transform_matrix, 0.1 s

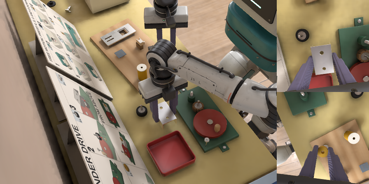R 379 -90 99, 0 0 -100, 87 -49 0, 25. L 494 95 46, 0 0 -100, -100 4 0, 47. Base. Camera 776 627 931, -22 -58 -79, -89 45 -8
right matrix: 0.488 0.873 0.000 0.379 0.873 -0.488 0.003 -0.090 0.003 -0.001 -1.000 0.099; gripper: 0.025
left matrix: -0.038 -0.999 0.000 0.494 -0.999 0.038 -0.001 0.095 0.001 0.000 -1.000 0.046; gripper: 0.047
base: 0.000 0.000 0.000

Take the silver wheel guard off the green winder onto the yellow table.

right gripper: 0.000
left matrix: -0.035 -0.999 -0.002 0.493 -0.999 0.035 -0.001 0.095 0.001 0.002 -1.000 0.041; gripper: 0.037
